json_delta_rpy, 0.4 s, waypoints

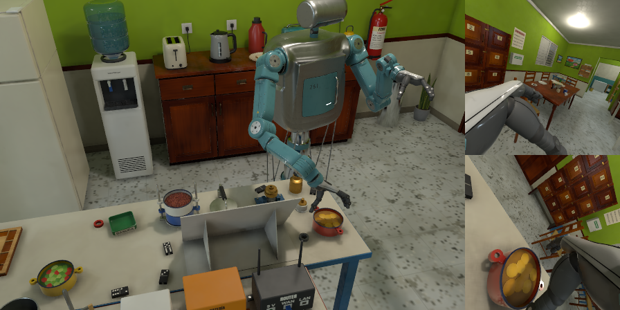R 560 -278 93, 32 -10 -94, 29 96 0, 96, tips 15 -27 114, 21 121 115, 4 121 116. L 503 158 458, 66 -57 -50, -71 -69 -14, 96, tips 15 12 123, 21 -106 124, 4 -106 125. Base. Camera 1379 -1145 1097, -74 39 -54, 48 88 -2

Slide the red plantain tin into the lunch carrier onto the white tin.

{"right": {"position": {"x": 0.1, "y": -0.2, "z": -45.8}, "rotation": {"roll": 0.2, "pitch": -0.5, "yaw": -0.1}, "thumb": {"thumb_x": 0.3, "thumb_y": -0.1, "thumb_z": -0.1}, "index": {"index_x": -0.1, "index_y": 0.4, "index_z": -0.3}, "middle": {"middle_x": 0.0, "middle_y": -0.2, "middle_z": -0.3}}, "left": {"position": {"x": 0.1, "y": 0.0, "z": 0.0}}}
